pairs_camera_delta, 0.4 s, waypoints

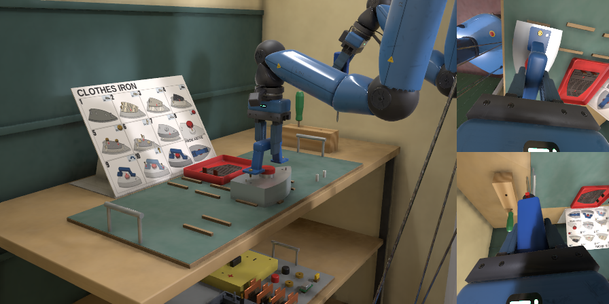R 339 -256 1513, -45 78 44, -44 23 -87, 46. L 98 -11 1201, -1 97 25, -79 -16 59, 32. Base. Camera 427, 1 -97 -26

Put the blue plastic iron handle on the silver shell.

R: position x=-1 y=-2 z=-1 rotation rx=-0.1 ry=-0.9 rz=+0.2 grip=-10 | L: position x=+0 y=+7 z=+4 rotation rx=+0.3 ry=-0.2 rz=+0.0 grip=-32 | base forward=+0 left=+0 turn_left=+0.0
